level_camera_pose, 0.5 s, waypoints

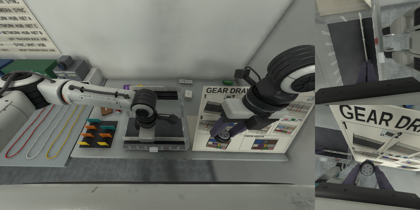R 234 360 154, 0 100 0, 100 0 0, 56. L -33 479 179, 0 100 0, -1 0 -100, 2. Base. Head 0 52. Camera 517, 0 79 62, 100 0 0
R559590288500600500600500500056 L492620295500600500499500400002 B500500500 E500500

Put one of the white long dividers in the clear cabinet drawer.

R559590288500600500600500500049 L492621295500600500500500400000 E501500
